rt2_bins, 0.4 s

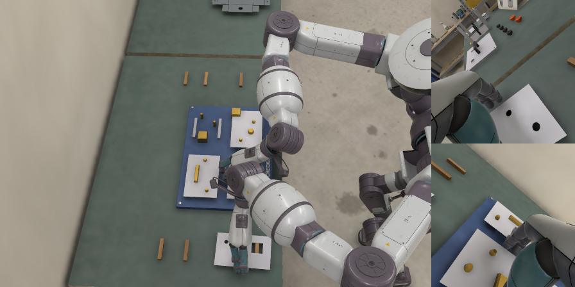R 675 145 893, 2 -10 -99, 100 -1 2, 109, tips 21 -7 154, 30 123 155, 6 123 155. L 672 397 877, -11 2 -99, -4 -100 -1, 119, tips 22 14 152, 30 -130 153, 6 -130 155. Base. Camera 652 1089 2342, 7 -60 -80, -100 -7 -4

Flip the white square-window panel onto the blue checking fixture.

0 130 98 165 130 129 136 0 128 123 126 128 133 126 128 134 128 128 129 122 130 127 128 8 128 125 129 128 134 128 128 133 128 128 128 128
